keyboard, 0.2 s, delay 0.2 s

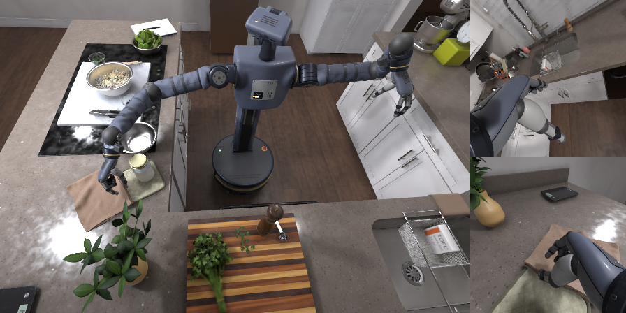R -411 900 381, 42 82 -39, -68 0 -73, 14, tips 15 26 124, 15 67 125, 6 43 75, -10 40 66, -21 39 59. L 664 620 666, 0 100 0, -50 0 87, 96, tips 15 12 123, 21 -106 124, 4 -106 125, -13 -107 122, -28 -104 102. Camera 965, 6 85 53, 100 -7 0

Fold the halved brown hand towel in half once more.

R> d1 f11 s1 i1 e2 l2 z3
